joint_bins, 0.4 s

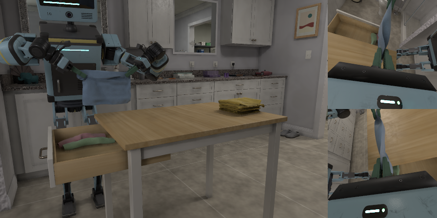R joints 105 36 -79 99 -63 52 -37, 503 -2 989, -7 81 -58, 99 1 -12, 4. L joints 74 46 -29 94 -69 90 -49, 507 214 988, -8 -81 -58, -99 0 14, 8. Torso joints 405. Base. Camera 1630 -150 1017, -87 45 -18, 46 89 -1

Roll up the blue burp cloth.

133 133 140 117 148 147 125 7 148 115 123 117 132 134 148 12 128 128 128 128
